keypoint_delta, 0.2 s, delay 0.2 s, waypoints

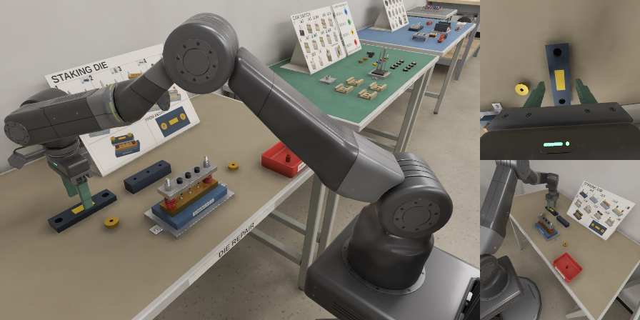R -381 497 603, 0 100 0, -77 0 64, 61. Base. Camera 544, 0 54 84, 100 0 0

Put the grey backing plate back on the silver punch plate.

R500524500502501501501501500 B500500500
